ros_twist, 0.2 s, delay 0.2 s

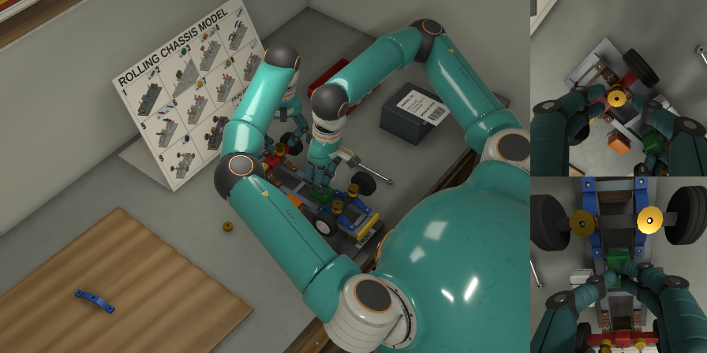R 390 -52 110, 0 1 -100, -8 100 1, 4, tips 0 -11 145, 12 10 147, -12 10 146. L 532 -72 126, 1 0 -100, -66 -75 0, 30, tips 0 24 145, 12 -23 147, -12 -23 146. Base. Camera -257 808 1315, 46 -49 -74, -73 -68 -1

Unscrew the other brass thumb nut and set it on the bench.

right_twist: {linear: {x: 0.000, y: 0.000, z: 0.000}, angular: {x: 0.00, y: 0.00, z: 0.00}}
right_gripper: {position: 0.012}
right_thumb: {thumb_x: 0.000, thumb_y: 0.000, thumb_z: 0.000}
right_index: {index_x: 0.000, index_y: 0.000, index_z: 0.000}
right_middle: {middle_x: 0.000, middle_y: 0.000, middle_z: 0.000}
left_twist: {linear: {x: 0.001, y: 0.000, z: -0.021}, angular: {x: 0.00, y: 0.00, z: -0.05}}
left_gripper: {position: 0.030}
left_thumb: {thumb_x: 0.000, thumb_y: 0.000, thumb_z: 0.000}
left_index: {index_x: 0.000, index_y: 0.000, index_z: 0.000}
left_middle: {middle_x: 0.000, middle_y: 0.000, middle_z: 0.000}
cmd_vel: {linear: {x: 0.000, y: 0.000}, angular: {z: 0.00}}
